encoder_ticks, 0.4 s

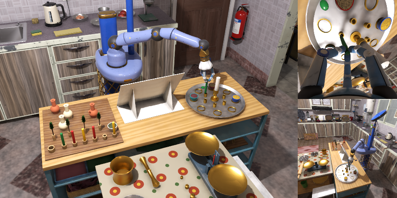R joints -56 65 -24 36 21 68 27, 535 518 144, 19 15 -97, 95 24 22, 9, tips 0 -13 145, 10 6 146, -11 7 145. Torso joints 591. Base. Camera 1939 -400 1176, -76 27 -59, 33 94 0
1416,2791,1771,2456,2292,2820,2356,9,0,-13,145,10,6,146,-11,7,145,591,0,0,2048

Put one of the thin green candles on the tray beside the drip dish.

1438,2867,1768,2295,2285,2915,2393,0,0,-7,142,3,2,142,-2,2,140,591,0,0,2048
